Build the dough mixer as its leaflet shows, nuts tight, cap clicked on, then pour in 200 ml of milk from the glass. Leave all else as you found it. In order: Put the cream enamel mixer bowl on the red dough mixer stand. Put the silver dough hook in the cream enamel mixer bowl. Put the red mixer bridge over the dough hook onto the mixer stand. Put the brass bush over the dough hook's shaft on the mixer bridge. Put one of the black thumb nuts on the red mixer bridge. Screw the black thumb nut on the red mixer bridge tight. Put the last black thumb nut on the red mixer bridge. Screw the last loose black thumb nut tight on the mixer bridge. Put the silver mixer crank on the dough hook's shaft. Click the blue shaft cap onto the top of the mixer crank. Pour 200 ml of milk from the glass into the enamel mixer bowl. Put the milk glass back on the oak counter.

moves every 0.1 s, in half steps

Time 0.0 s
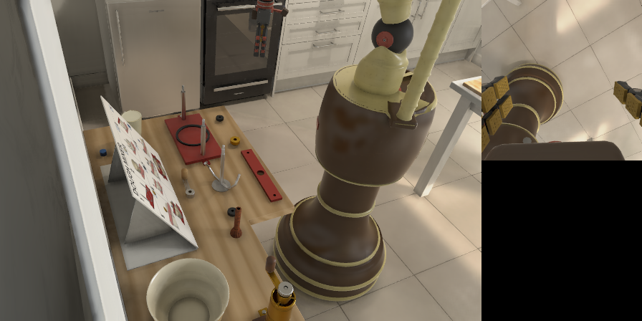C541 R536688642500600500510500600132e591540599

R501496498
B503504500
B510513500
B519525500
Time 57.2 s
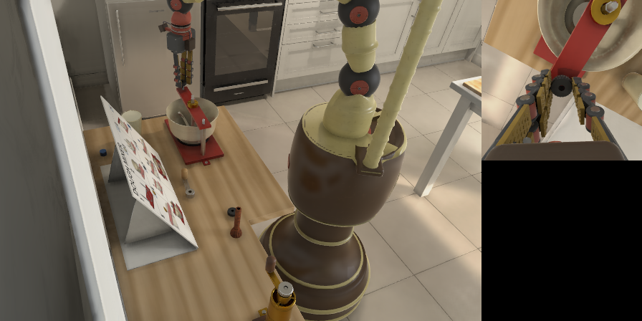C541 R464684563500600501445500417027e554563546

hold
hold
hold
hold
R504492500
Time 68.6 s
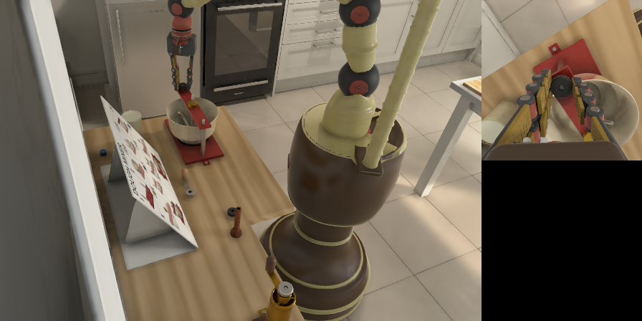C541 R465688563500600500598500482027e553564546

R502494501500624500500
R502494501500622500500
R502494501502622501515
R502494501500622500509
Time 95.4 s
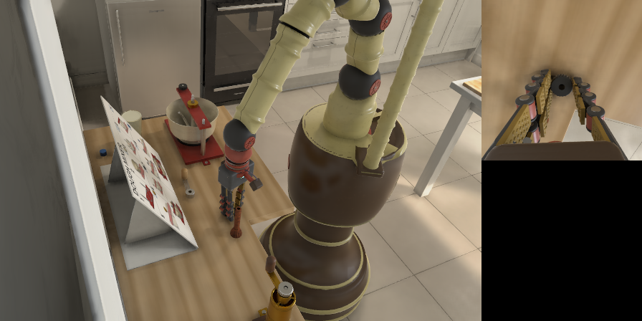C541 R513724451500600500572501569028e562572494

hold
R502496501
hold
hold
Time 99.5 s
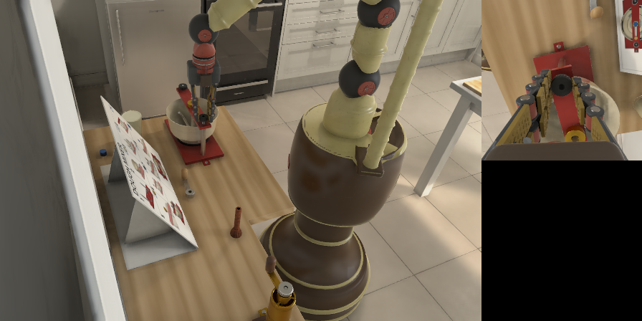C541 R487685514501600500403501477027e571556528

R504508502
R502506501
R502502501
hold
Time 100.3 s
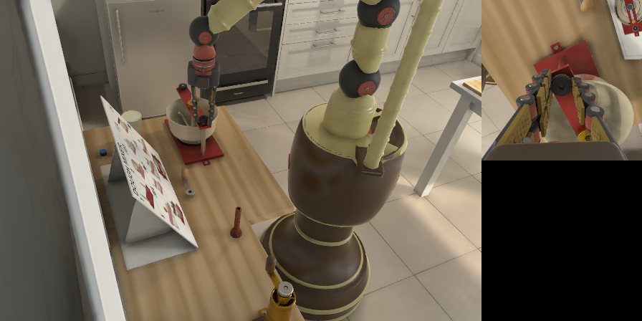C541 R487687514501600499400501507027e570557528

R502502501500614500500
R502502501502616501500
R502502501502616501500
R502502501500614500500
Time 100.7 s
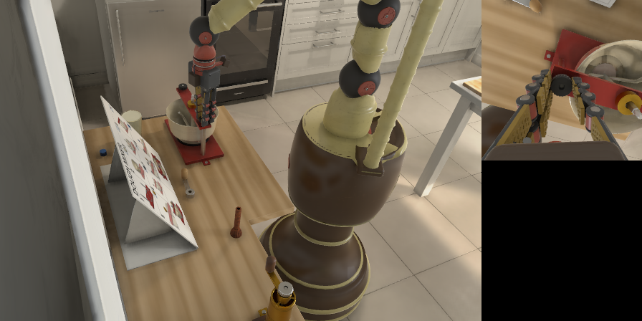C541 R487687514500600500438501578027e570557528

R501502503500614500500
R501502503500614500500
R501502503500616500500
R501502503500616500500
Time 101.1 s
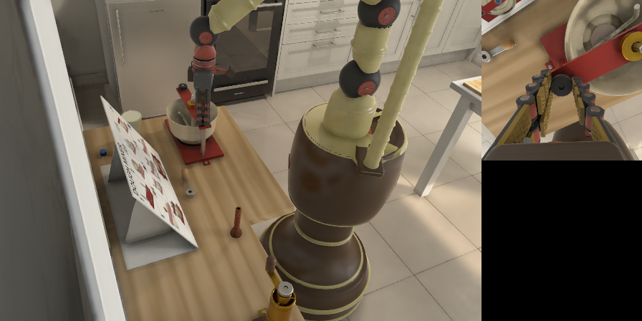C541 R487687514500600499515501599027e570557528

R501502503501614498500
R501502503501614498500
R501502503501616498500
R501502503503616499500
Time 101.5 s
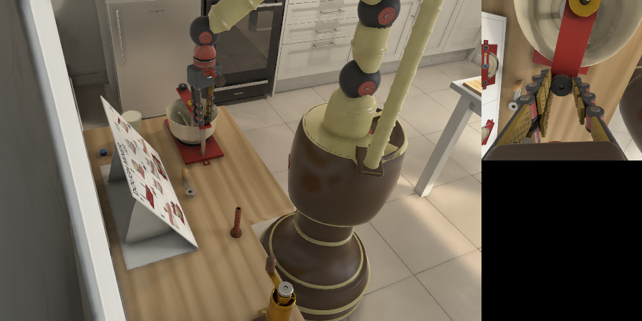C541 R487687514500600499583501556027e570557528

R501502503503614499500
R501502503501614498500
R501502503501614498500
R501502503501616498500
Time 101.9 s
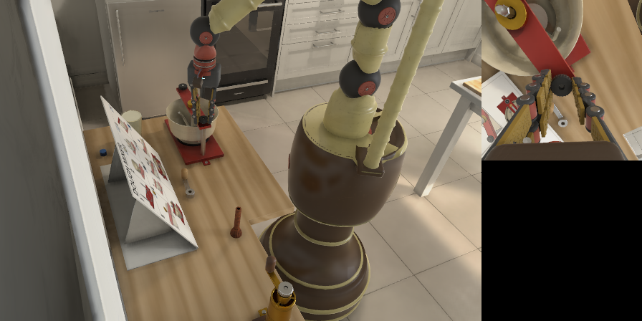C541 R487687514500600499598500478027e570557528

R501502503501616498514
R501502503501614498508
R501502503501606498500
R501502503500570500500
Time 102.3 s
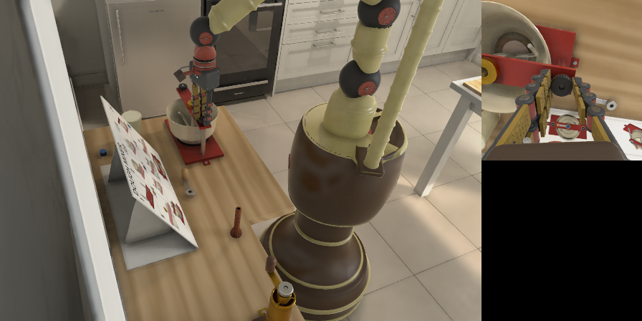C541 R487687514500600500552500414031e570557528

R502500501500528500500
hold
hold
hold
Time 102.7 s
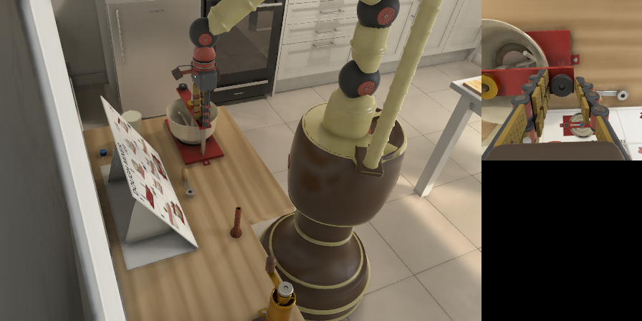C541 R487688514500600500541500409035e570557528

hold
R503496504500452500500
R503496504500402500500
R502496501500378500500
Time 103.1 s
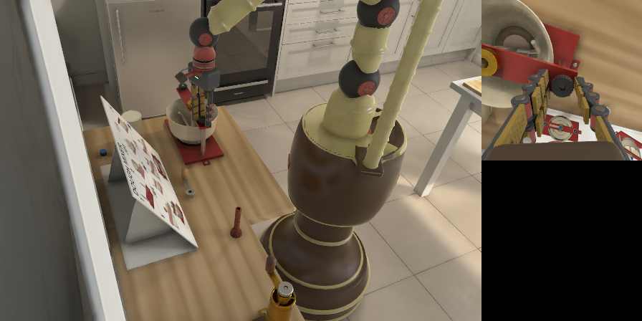C541 R487688514500600500576500435035e570557528

R502498501498378499500
R502498501498378499500
R503496504499378502500
R504496502499378502500
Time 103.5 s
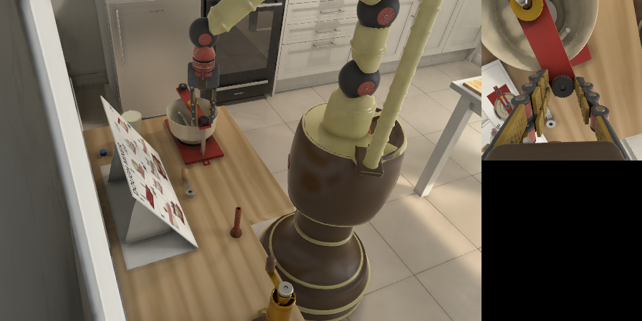C541 R486688514500600500598500518035e570557528

R504496502500378500500
R502498501498378499500
R501498503498378499500
R501496503499378502500
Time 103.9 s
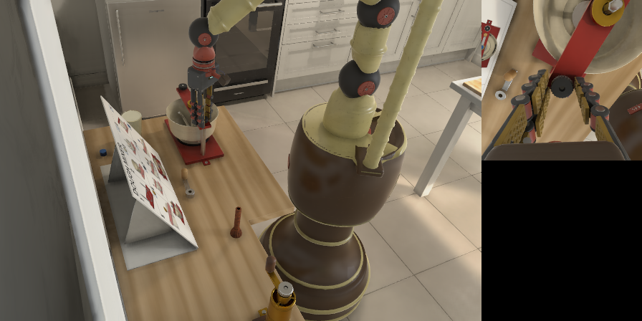C541 R486688514501600499548500588035e570557528

R504496502499378502500
R504496502500378500500
R504498502500378500500
R502498501500378500500
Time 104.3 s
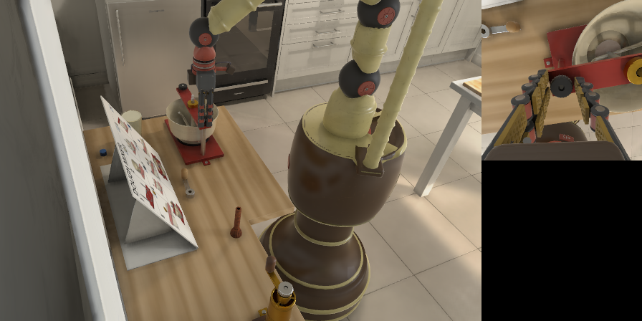C541 R487688514500600500462501593035e570557528

R502498501499378502500
R502496501499378502500
R501496503500378500500
R501496503500378500500
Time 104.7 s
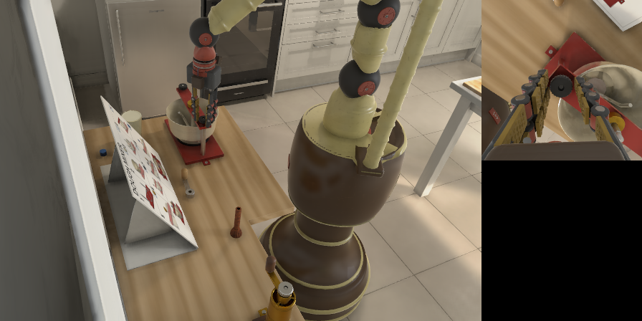C541 R487688514500600500404500529035e570557528

R502498501500378500500
R504496502499378502500
R504496502497378501500
R504496502498378499500
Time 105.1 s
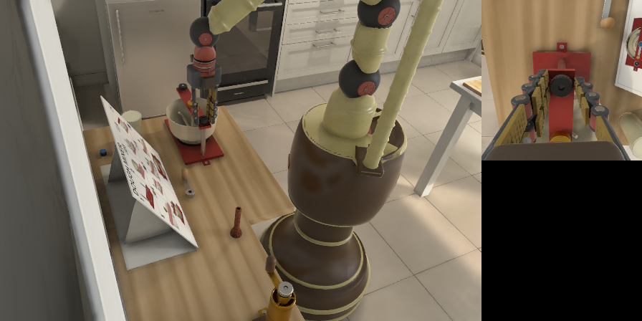C541 R487688514500600499417500445035e570557528

R502498501500378500464
R502498501499378502500
R501496503499386502500
R503496504500428500500
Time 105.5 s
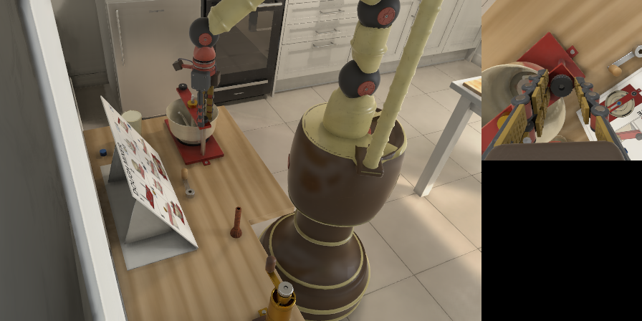C541 R486688514500600500484500401035e570557528

R502496501500472500500
hold
hold
hold
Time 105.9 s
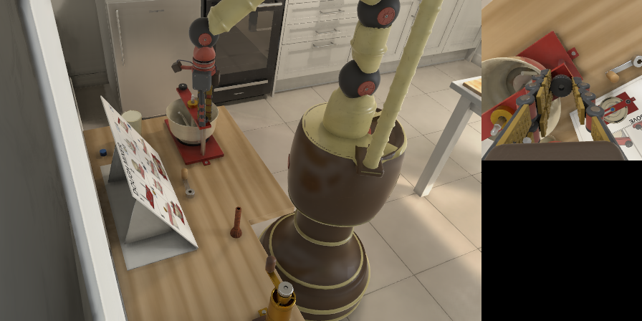C541 R487688514500600500490500401027e570557528

hold
R503496504500550500500
R503496504500598500500
R503496504500620500500
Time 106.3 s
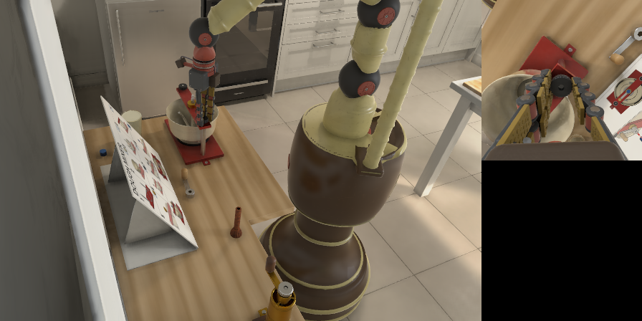C541 R487688514500600499447500415027e570557528

R502496501500622500500
R502496501500622500500
R502496501501622498500
R502496501501622498500
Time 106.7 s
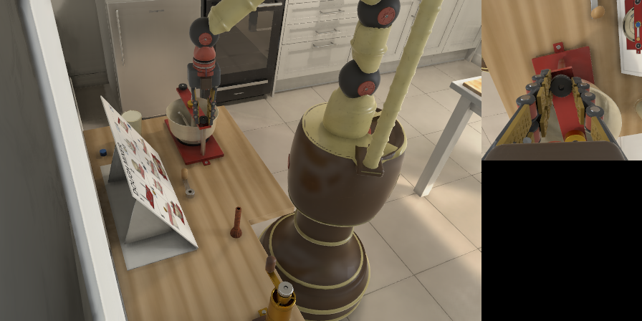C541 R487688514500600499401500487027e570557528

R502496501501622498500
R502496501501622498500
R502496501501624498500
R502496501501624498500
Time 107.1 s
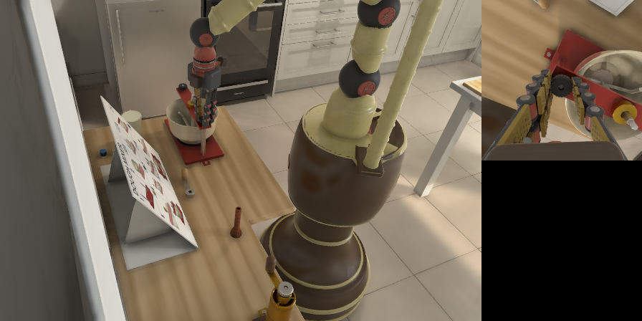C541 R487688514500600500428500569027e570557528

R502496501500622500500
R500496500500622500500
R500496500500622500500
R500498500500622500500
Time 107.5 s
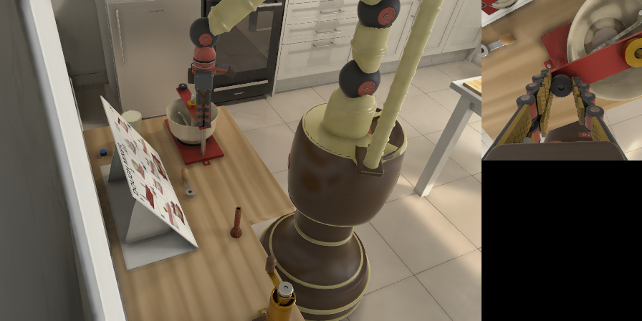C541 R487688514500600500507500600027e570557528

R499498502500622500500
R499498502500622500500
R499498502500622500500
R499498502500622500500
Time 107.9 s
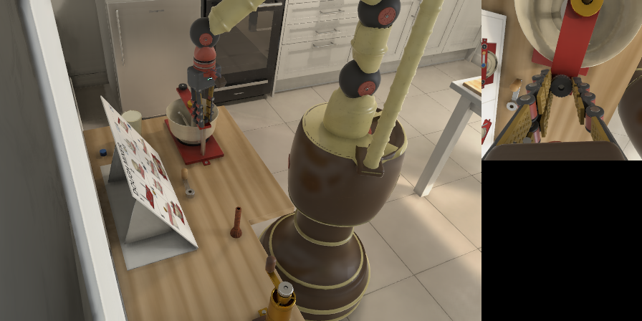C541 R487688514500600499582500558027e570557528

R499498502501622498500
R499498502501624498500
R499498502501624498500
R501498503501622498500
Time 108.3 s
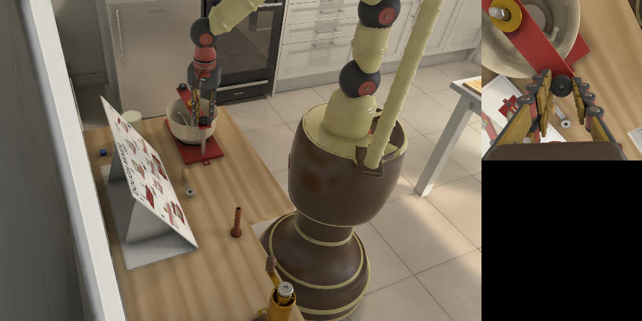C541 R487688514500600499596500473027e570557528

R501498503501622498514
R501498503501622498509
R501498503501614498500
R501498503501572498500
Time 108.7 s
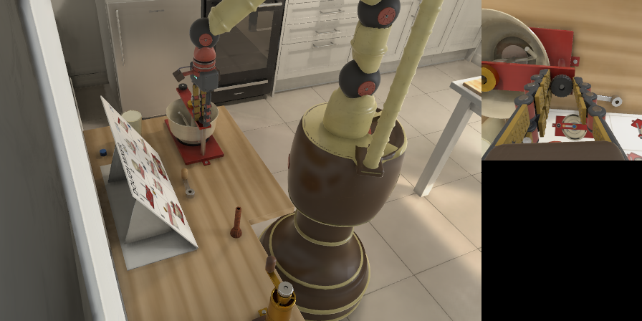C541 R486688514500600499545500411033e570557528

R501496503500528500500
R504496502
R504496502500500500500
hold
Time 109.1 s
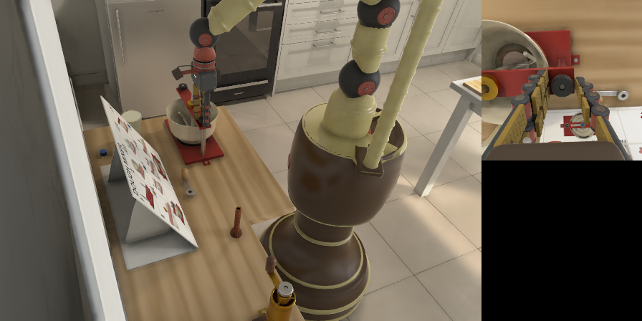C541 R486688514500600500540500408036e570557528

hold
hold
R504496502500450500500
R504496502500402500500
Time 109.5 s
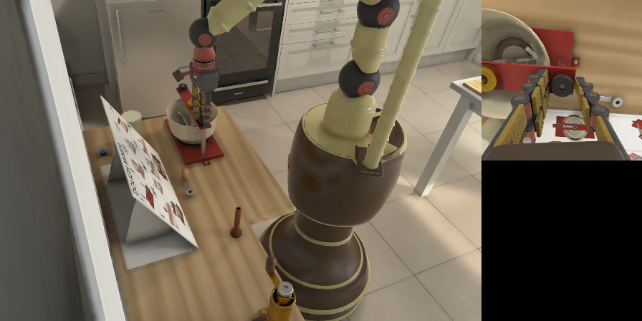C541 R486688514500600500560500420036e570557528

R504496502499380502500
R502496501497378501500
R504496502498378499500
R502498501500378500500
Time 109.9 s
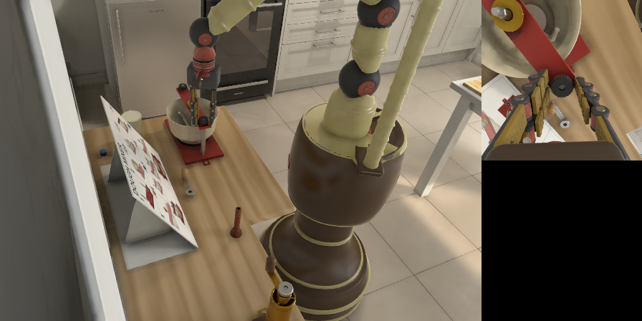C541 R487688514500600499600500496036e570557528

R502498501500378500500
R502496501499378502500
R503496504499378502500
R503496504500378500500
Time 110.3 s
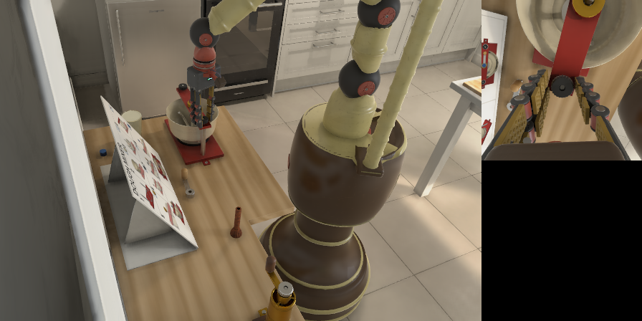C541 R487688514500600500567500575036e570557528

R503498504500378500500
R502498501500378500500
R502498501500378500500
R502496501500378500500
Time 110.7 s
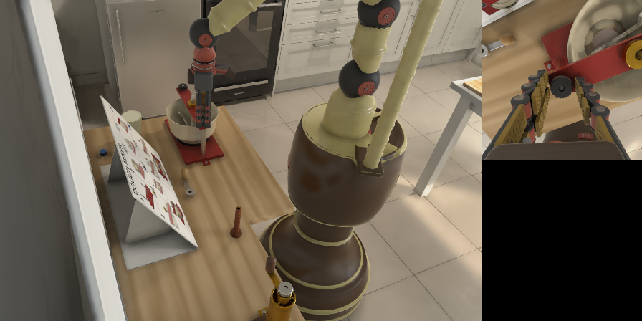C541 R487688514500600500484500599036e570557528

R502496501498378499500
R502496501498378499500
R501496503499378502500
R503496504499378502500
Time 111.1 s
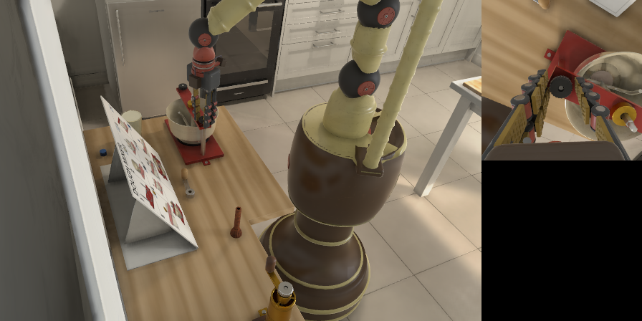C541 R486688514500600500414500550036e570557528

R504496502499378502500
R502498501500378500500
R502498501500378500500
R502498501500378500500
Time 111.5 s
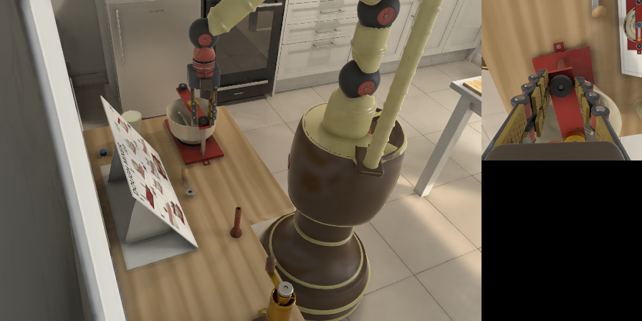C541 R486688514501600500406500465036e570557528

R504496502497378501500
R504496502497378501464
R503496504499378502500
R501496503499386502500
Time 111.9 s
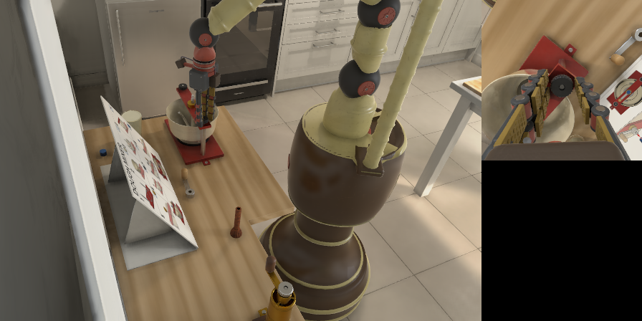C541 R487688514500600499468500405036e570557528

R502496501500426500500
hold
hold
hold
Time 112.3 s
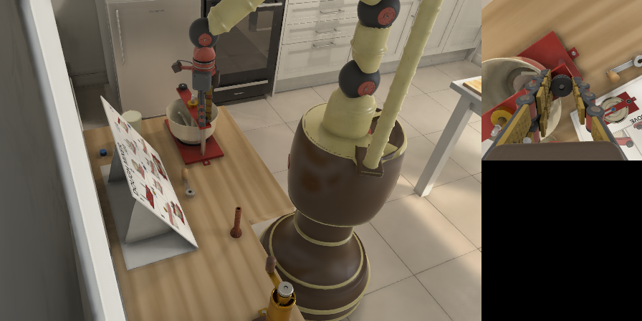C541 R487688514500600500489500401027e570557528

hold
hold
R502498501500548500500
R502498501500598500500
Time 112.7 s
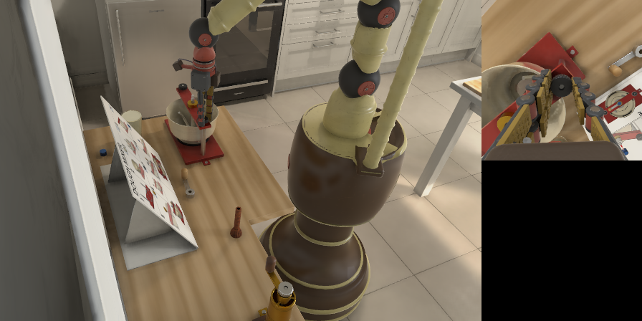C541 R487688514500600500467500406027e570557528

R502498501500620500500
R502498501500622500500
R502498501500622500500
R502498501500622500500
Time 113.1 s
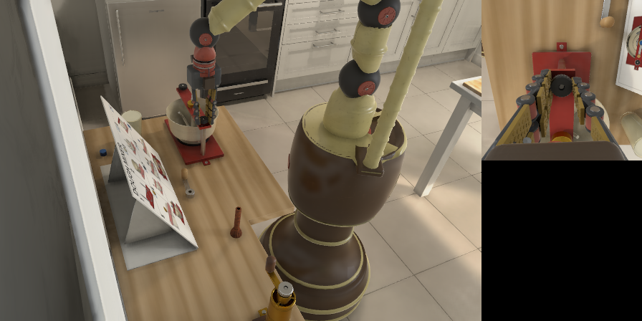C541 R487688514500600499406500466027e570557528

R502498501501622498500
R502498501501622498500
R502498501501622498500
R500498500501622498500
